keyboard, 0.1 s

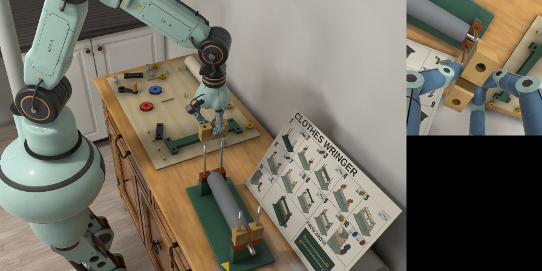R 31 792 918, 0 100 0, -34 0 94, 17, tips 0 -24 146, 7 11 142, -8 10 142. Base. Camera 1061, 0 67 74, 100 -1 0

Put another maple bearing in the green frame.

> f2 s1 x14
